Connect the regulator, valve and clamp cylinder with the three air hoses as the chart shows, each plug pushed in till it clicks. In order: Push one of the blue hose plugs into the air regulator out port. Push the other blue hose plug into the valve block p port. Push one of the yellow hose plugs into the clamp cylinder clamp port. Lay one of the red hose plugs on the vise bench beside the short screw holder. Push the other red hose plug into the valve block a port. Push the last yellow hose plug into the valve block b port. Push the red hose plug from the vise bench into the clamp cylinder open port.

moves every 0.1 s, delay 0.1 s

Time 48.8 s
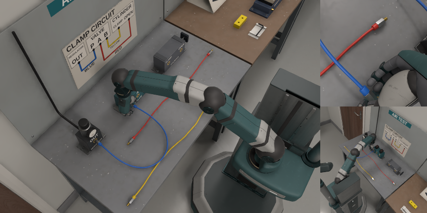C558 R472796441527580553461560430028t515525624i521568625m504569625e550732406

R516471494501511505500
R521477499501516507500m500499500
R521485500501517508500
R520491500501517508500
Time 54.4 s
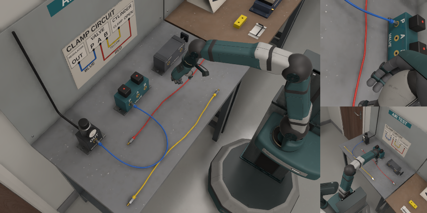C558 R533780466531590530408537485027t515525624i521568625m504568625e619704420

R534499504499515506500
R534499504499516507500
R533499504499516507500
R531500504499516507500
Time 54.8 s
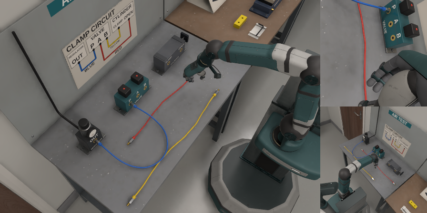C558 R546780467528593523404528504027t515525624i521568625m504568625e631701415

R530501504499516507500
R528503504499516508500
R527506504499516508500
R526509504498516508500
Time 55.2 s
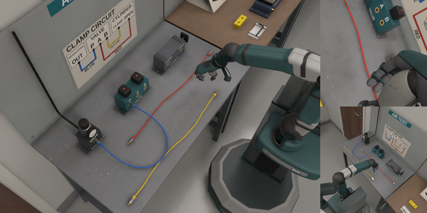C558 R558781468521596515405517526027t515525624i521568625m504568625e643700408

R525512504498516508500
R523516504499516508500
R521519504499515508500
R517520503499513507500
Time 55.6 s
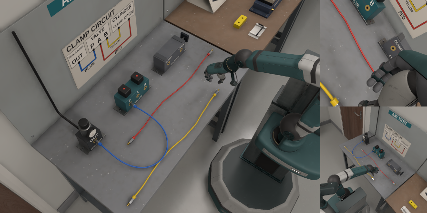C558 R568788469511599508413506549027t515525624i521568625m504568625e652701401

R513518502499510506500
R509514502500507504500
R506510502500505503500
R504505501
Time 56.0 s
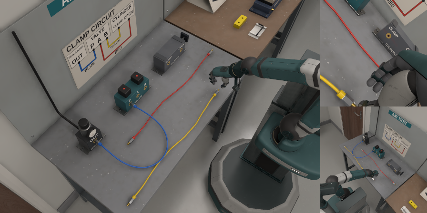C558 R571793469505600506419501558027t515525624i521568625m504568625e653701400

hold
hold
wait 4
R500501501
hold
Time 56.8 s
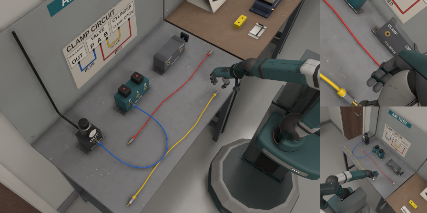C558 R572794470505600506419500559027t515525624i521568625m504568625e653701399

hold
hold
R498506497500499500500
R496513494500498500500
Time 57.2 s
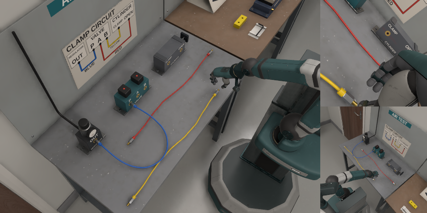C558 R572794470505600507419500559027t515525624i521568625m504568625e653701400

R494521492500498500500
R494524491500498500500
R496523494500498500500
R498518497
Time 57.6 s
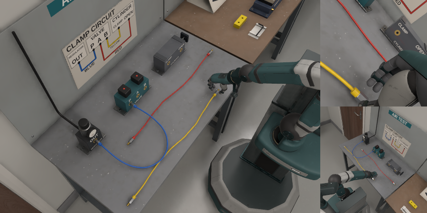C558 R570803467505600506417500556027t515525624i521568625m504568625e650700403

R499512499
R500508500
R500504500
hold
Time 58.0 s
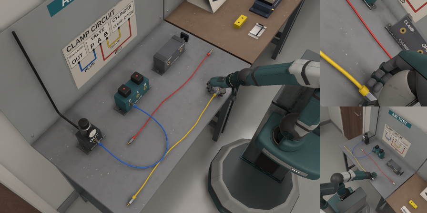C558 R570808467504600507417500556027t515525624i521568625m504568625e646700406

hold
Rt500505500i500496500m500495500
hold
hold
Rt500505500i500495500m500495500
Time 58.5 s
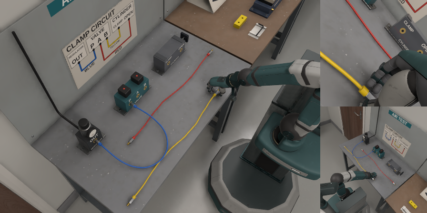C558 R569807467504600507417499556021t515529624i521567626m504564625e646700406

Rt500504500i500494500m500495500
Rt500504500m500495500
Rt500499500i500492499m499500500
Ri500491499m500501500
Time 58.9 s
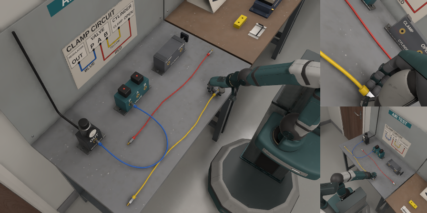C558 R569807467504600507417499556015t515532625i521564626m504560626e646700406

Ri500492499
Ri500493500
Ri500492499
hold
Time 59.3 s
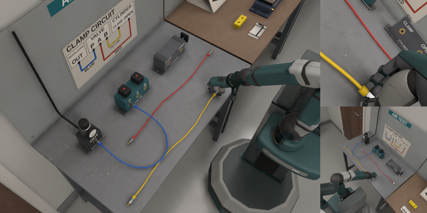C558 R569807467504600507417499556015t515530625i521560627m504561626e646700406

Rt501509498i500491497m500496499
Rt502517495i499488495m500494498
Rt502523492i499484493m500492497
Rm500494497
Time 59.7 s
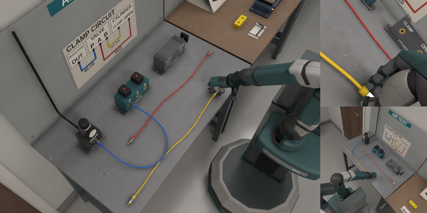C558 R569807467504600507417499556011t515532624i521559626m504559625e646700406

Ri499483493m500493497
hold
hold
R500490500500499498500
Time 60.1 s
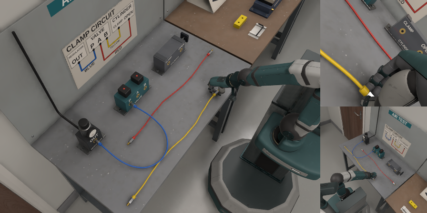C558 R569807467504600507417499556010t515533624i521558626m504559625e646700406

R498479501500497497500
R493473504501492494500
R489477507502487490500t501514496i500487496m501496498
R486482508503484488500
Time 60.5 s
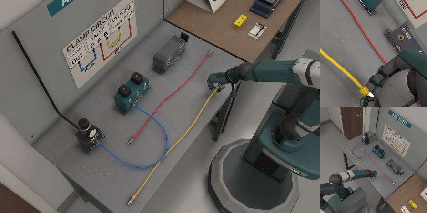C558 R568799467510599508413504549010t515533624i521558626m504558625e648700404

R485486508503484489500
R484490509502484489500t501515495i499488495
R482493509502484489500
R481495510502483490500
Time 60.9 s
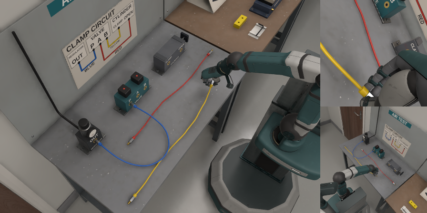C558 R561794472524596517405520526011t515532624i522557626m505558625e640700411

R482496510502483490500
R482498510501483490500
R480499510501483491500t502517495
R480499511501483491500t501516495i499489496
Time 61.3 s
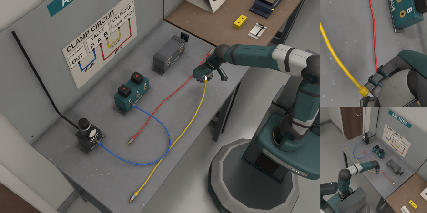C558 R555792476532591525405532505011t515532624i522557626m505558625e633701416

R481500511501483491500t502517495i499488496
R481501511501482491500t501515495i499489496
R481501511500482491500t501516495i499488496m500495498
R480500512500482492500t502518494i498486495m500494498
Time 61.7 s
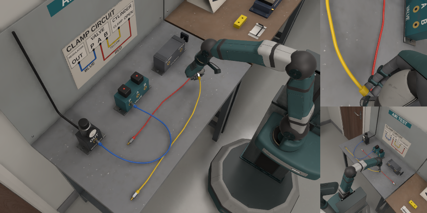C558 R547792481536587535412544482011t515533624i522558626m505559625e622704423

R480501512500482492500t501516495i498488495m500495498
R481502512499482492500
R481502512499482492500t502518494i499486495
R481502513499482492500t502520493i500485494m500494497
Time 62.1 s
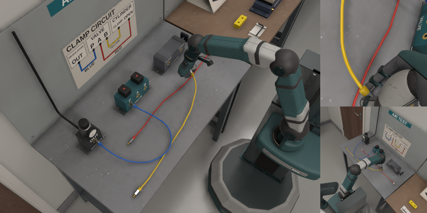C558 R539792486536583543425553461010t515533624i520558626m504558625e612709430

R481504513498482493500t502521492i500484494
R481507513498482493500t501519493i499485494
R480509513497482493500t501520493
R479510514498485495500t501521492i498485494
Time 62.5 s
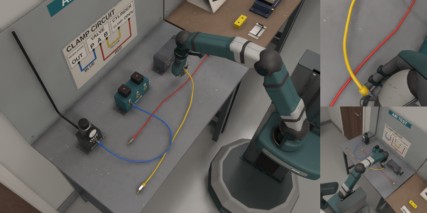C558 R530794492533580550444559442010t515533624i522558626m504558625e601717436

R479509515498489496500
R482505513499494498500
R487503510
R493501505
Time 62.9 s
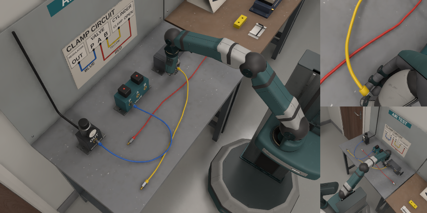C558 R522798498530580552456560434010t515533624i522558626m504558625e590729443

R498500502
hold
hold
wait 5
R499500500500497499500
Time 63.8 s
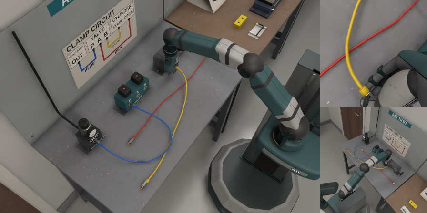C558 R521798498530580552455560434010t515533624i522558626m504558625e589729444

R498500501499495499500
R497500501500495499500
R497499502500497500500
R497499502500498500500
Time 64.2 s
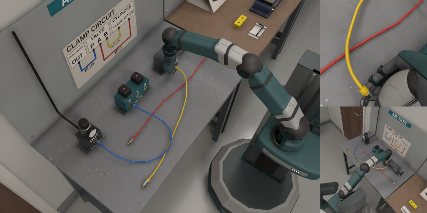C558 R520798499528580554460560431010t515533624i522558626m504558625e588731444

R497500503
R496500503
R496500503
R497500502
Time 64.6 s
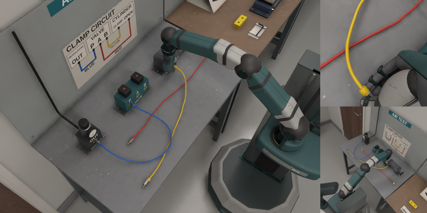C558 R519798500527580554461560431010t515533624i522558626m504558625e587732445

hold
hold
R498500502t503530487i498478490m501490495
R496499504t504535483i498475488m501488494
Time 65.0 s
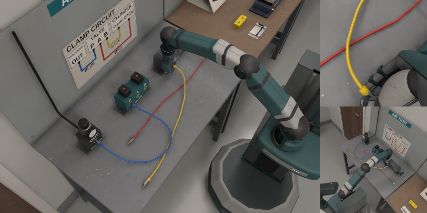C558 R518797500527580554461560431010t515533624i522558626m504558625e587733445

R495499506t504535483
R494499507i499474488
R494499508500501500500
R493498509
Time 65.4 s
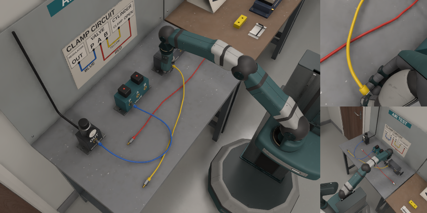C558 R517797501528580553461560430009t516535624i521559626m505559625e584737447

R493498510i498472486
R494498511
R496499509
R496498508
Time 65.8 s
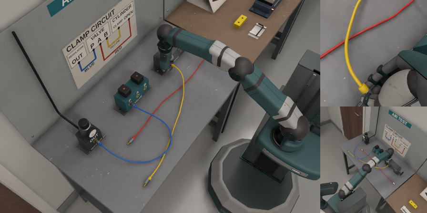C558 R516797503529580553461560430009t518536623i524560627m506561625e583740448

hold
hold
R498500504t501529486i495473487m499487494
R500500501t500525489i496476489m499488495
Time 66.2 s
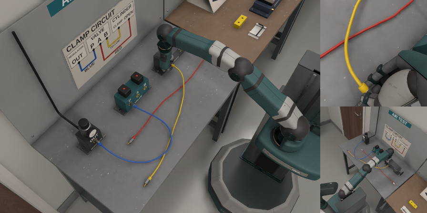C558 R516797503529580553461560430009t518537623i524560627m506561626e583740448

R501501499t500522491i496478491m499490496
R501501498t501520492i498480492
R500501499501500501500t504519493i502480493m500492497
R502501499t503518493i498483494
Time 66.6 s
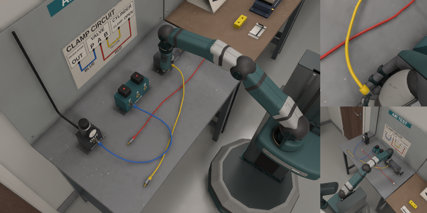C558 R516797502528580553460560431010t516535624i522559626m504560625e584737447

R503500499t502518493i498485494m500494497
Rt502518494i498486495m500494498
Rt503517494
hold
R500500500500500500500
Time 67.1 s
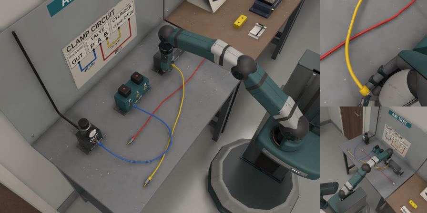C558 R516797502527580554460560431010t515534624i521559626m504560626e585736447

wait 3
Rt503515495i500488496m500496498
Rt501506498i500495498m500498499
Rt500499500i500501500m500501500
Rt500497500i499503500m500503500
Rt500496500i499505500m500505500
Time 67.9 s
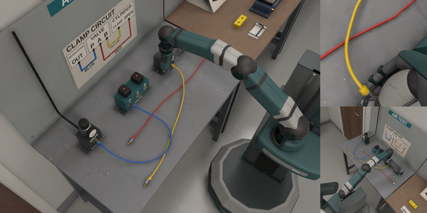C558 R516797502527580554460560431013t515533624i521560627m504560626e585736447

Rt500491500i499511499m500509500
Rt500493500i500508499m500506500
Rt500496500i500504499
R500499499
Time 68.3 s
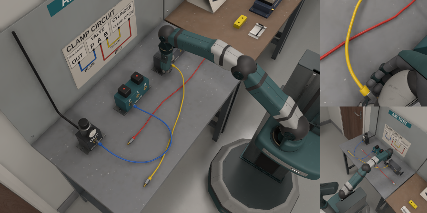C558 R516797502527580554460560431027t515526624i521569626m504568626e585736447

R499492494500499500500t500501500
R498483488
R499475482501503502500i500499500
R501471479502508504500
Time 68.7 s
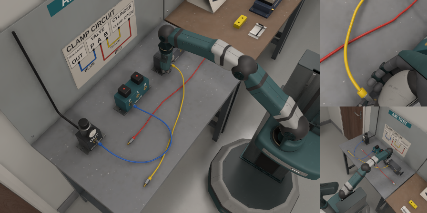C558 R516793499527580554460560431028t515525624i521569625m504568626e586733444

R504474479502512506500
R504483480502515507500
R504490481502516507500
R504492482501516508500
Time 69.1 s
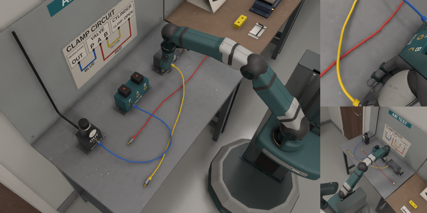C558 R517784491529580552446559440027t515526624i521568625m504568626e591725439

R504493482501516508500
R504494482501516508500
R505495481500516508500
R505495481500515509500
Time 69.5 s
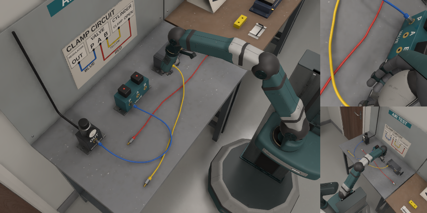C558 R519782484531583546427552455027t515526624i521568625m504568626e599716433

R504495482499513508500
R504496484499511506500
R503498487499508505500
R502498489499505503500
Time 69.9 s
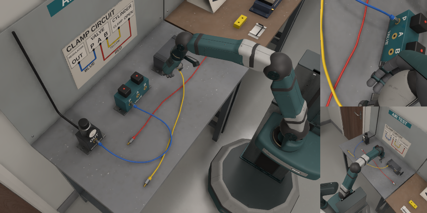C558 R521780476530587540415543470027t515526624i521568625m504568626e607711427

R501499493
hold
R500500499500500500500
hold
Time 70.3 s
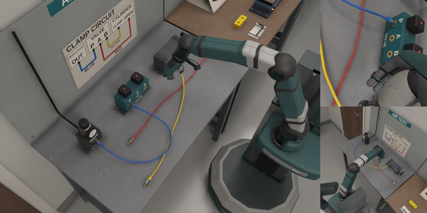C558 R522780473530588538412541474027t515526624i521568625m504568626e609709425

R500500500
B500500492
B500500478
B500500466
